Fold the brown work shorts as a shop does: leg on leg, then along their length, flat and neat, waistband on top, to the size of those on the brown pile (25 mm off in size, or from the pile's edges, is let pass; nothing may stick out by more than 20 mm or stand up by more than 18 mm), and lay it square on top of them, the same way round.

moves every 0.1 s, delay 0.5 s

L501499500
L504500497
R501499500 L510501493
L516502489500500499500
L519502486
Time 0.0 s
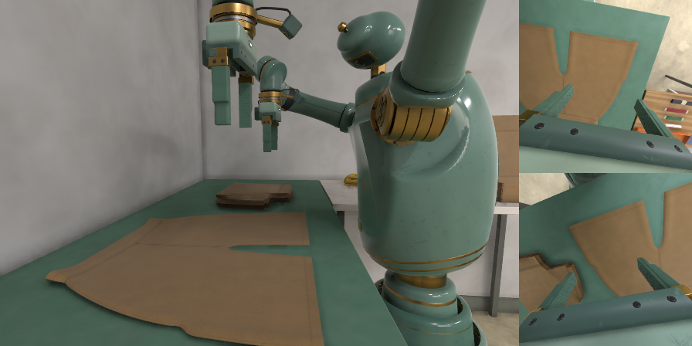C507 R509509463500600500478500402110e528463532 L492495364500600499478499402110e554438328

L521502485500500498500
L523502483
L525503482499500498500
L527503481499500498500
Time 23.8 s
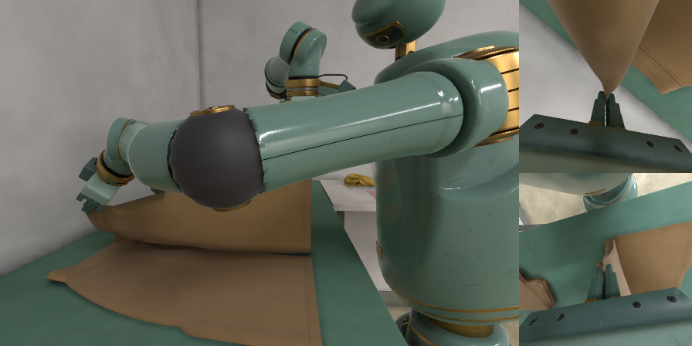C507 R522512403502599513486514402003e519460468 L412535401435562544489550414004e492503319

hold
hold
hold
hold
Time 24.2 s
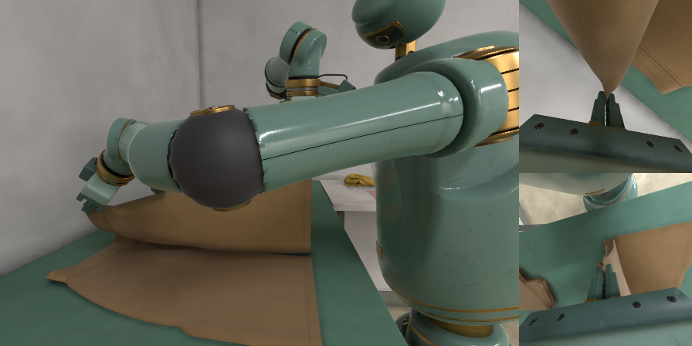C507 R522512403502599513486514402003e519460468 L412535401435562544489550414004e492503319

hold
hold
R501499501 L501499501 B500501500
R501499502 L501499503 B500502500
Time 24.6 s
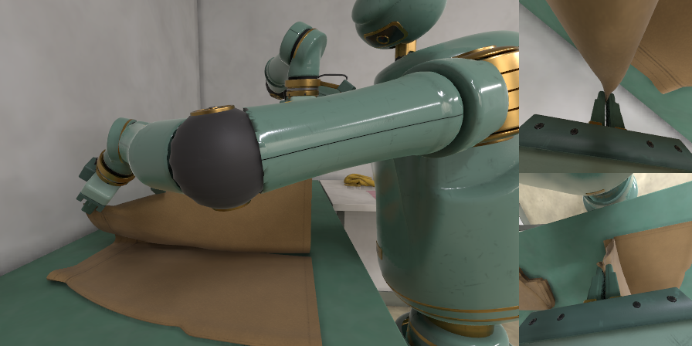C507 R522512403502599513486514402003e519460468 L412535401435562544489550414004e492503319

R501500503 L500499504 B499503500
R501500505 L500499504 B499505500
R501499506 L501499505 B499506500
R501499506 L501499506 B499506500
R501499508 L501500508 B499507500
R501499509 L500499510 B499509500
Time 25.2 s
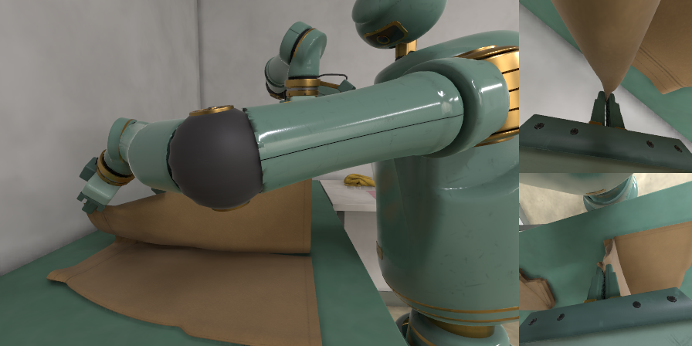C507 R522512403502599513486514402003e519460468 L412535402435562544489550414004e491503319

R501499510 L500499510 B498510500
R501500510 L501499510 B498511500
R502499512 L501499512 B498512500
R501499513 L500499512 B498512500
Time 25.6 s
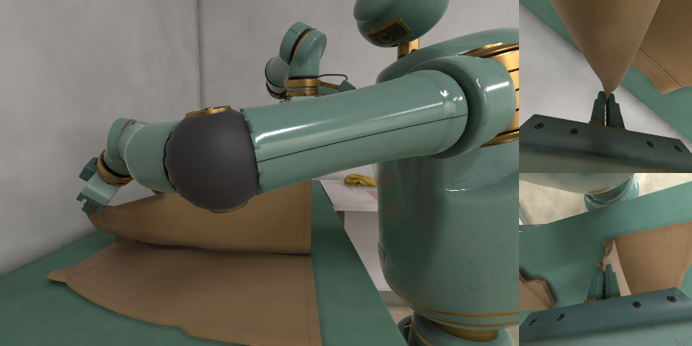C507 R522512403502599513486513402003e519460468 L413535402435562544489550414004e491503318

R501499513 L501499513 B498513500
R502500514 L501499514 B498514500
R501499514 L501499514 B497514500
R501499515 L501499515 B497515500
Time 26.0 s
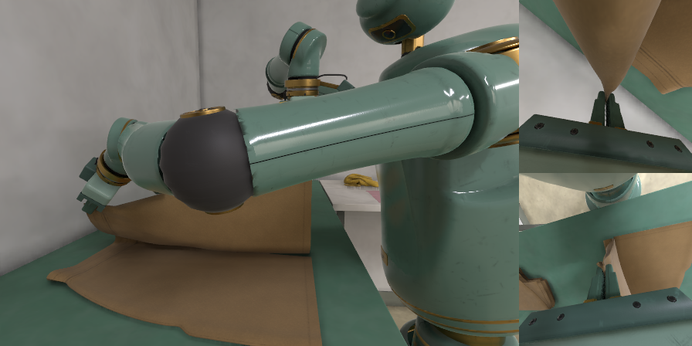C507 R522512403502599513486513402003e520460468 L412535401435562544489550414004e489504317

R502499516 L501498517 B498516500
R501499516 L500499516 B498516500
R501499517 L500499516 B497516500
R502499517 L502498517 B497517500
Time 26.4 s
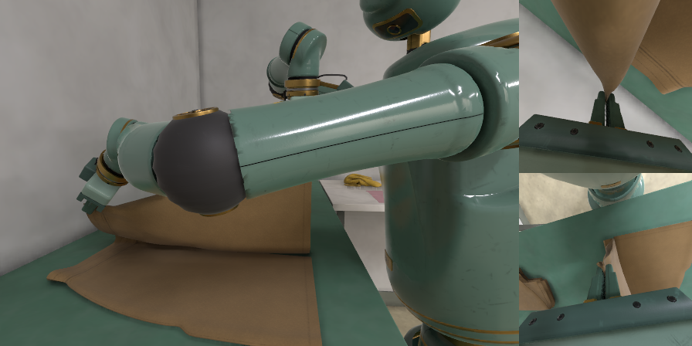C507 R522512403502599513486513402003e521460468 L412535401435562544489550414004e489504317

R502499517 L502498517 B497517500
R501500517 L500500517e499496516 B497517500
R501500517 L501500517 B497517500
R502499517 L502498517 B497517499
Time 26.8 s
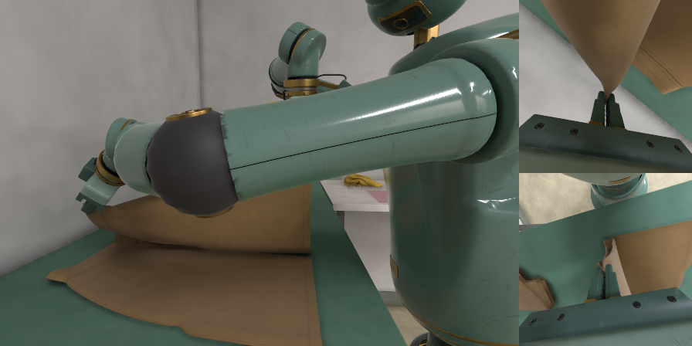C507 R522512404502599513486513402003e523460468 L412535402435562544489550414004e487504316

R502499516 L501499516 B497517500
R501499517 L501499517 B497517500
R501499516 L501499517 B498516500
R501499516e508504515 L501498516 B498516500
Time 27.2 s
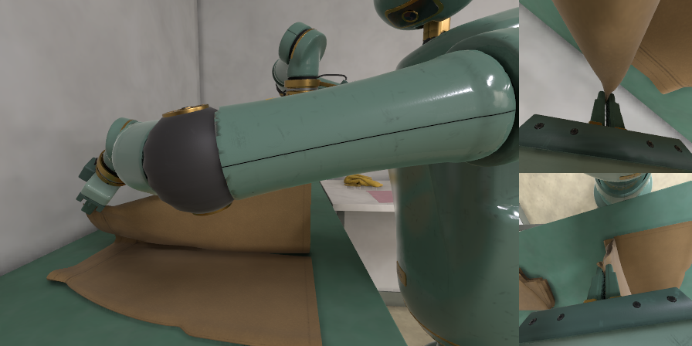C507 R522512404502599513486513402003e527460468 L412535402435562544489550414004e487503316

R501499516 L500499516 B497516500
R502499514 L501499514 B497515500
R502499513 L501498514 B498514500
R501500514 L501499514 B498514500
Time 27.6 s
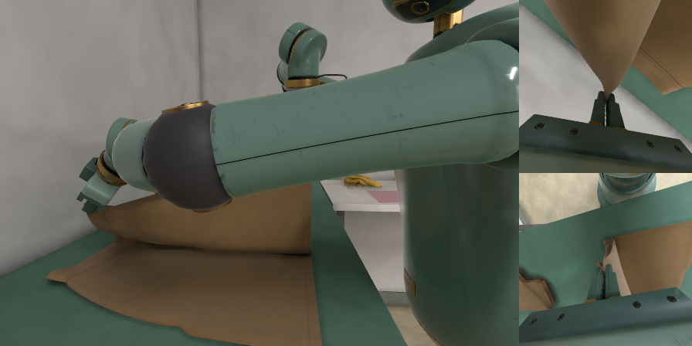C507 R522512403502599513486513402003e531460468 L412535402435562545489550414004e487502316

R500500513 L500500513 B498513500
R501499512 L501499512 B498512500
R502499512 L501498512 B498512500
R501499511 L501499510 B498511500
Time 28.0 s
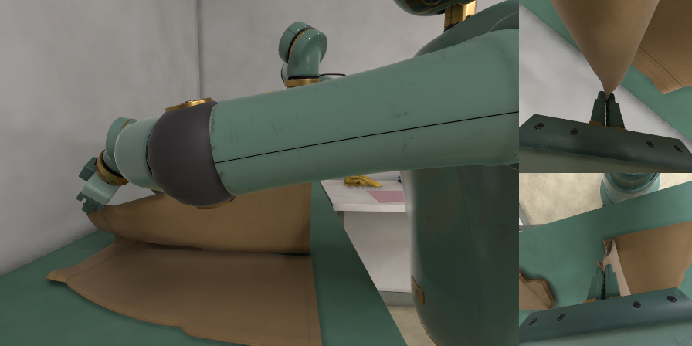C507 R522512403502599513486513402003e535461467 L412535402435562545489550414004e488502317

R501499509 L501499509 B498510500
R501499508 L501499508 B499508500
R502499507 L500499508 B499507500
R501500507 L500500507 B499507500
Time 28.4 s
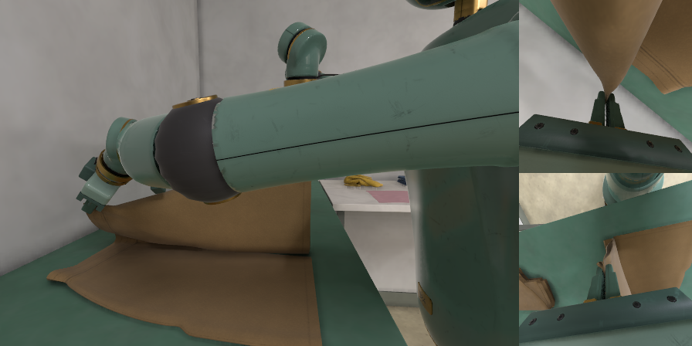C507 R522512404502599513486513402003e539462466 L412535402435562544489550414004e489501318

R501499505 L501499505 B499506500
R501499503 L501498504 B499504500
R501499503 L500499503 B499503500
R501499503 L500499502
